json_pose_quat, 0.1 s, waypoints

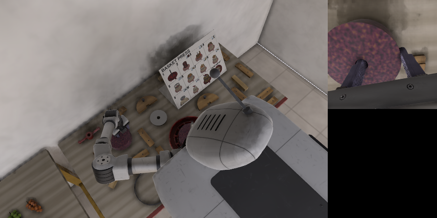R 700 150 775, 0 -3 -100, 14 -99 3, 63. Base. Camera 71 218 2147, 38 -22 -90, -62 -78 -8
{"arm": {"position": [0.700, 0.150, 0.775], "rotation": [0.014, 0.997, 0.071, 0.000], "gripper": 0.063}, "base": [0.000, 0.000, 0.000]}

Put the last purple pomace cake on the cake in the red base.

{"arm": {"position": [0.699, 0.155, 0.795], "rotation": [0.085, 0.994, 0.071, 0.003], "gripper": 0.023}}
